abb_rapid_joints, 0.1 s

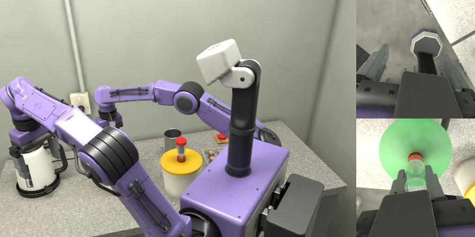R joints 125 -11 5 48 29 -91 64, 643 -116 224, 0 0 -100, -42 -91 0, 35. L joints 160 13 13 74 18 -108 43, 525 263 417, 0 0 -100, 0 -100 0, 94. Torso joints 798. Base. Camera -204 652 977, 48 -72 -50, -83 -55 -2
T_ROB_R: MoveAbsJ [125.2,-11.5,5.4,48.1,29.2,-90.9,63.7], vmax, fine, tool0;
T_ROB_R: g_MoveTo 34.6;
T_ROB_L: MoveAbsJ [160.4,13.1,13.1,73.9,18.3,-108.4,43.4], vmax, fine, tool0;
T_ROB_L: g_MoveTo 94.0;
Set_torso [798.3];
Set_base [0.0,0.0,0.0];

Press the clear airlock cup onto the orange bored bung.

T_ROB_R: MoveAbsJ [124.7,-11.6,5.3,48.7,28.8,-89.5,63.0], vmax, fine, tool0;
T_ROB_R: g_MoveTo 24.5;
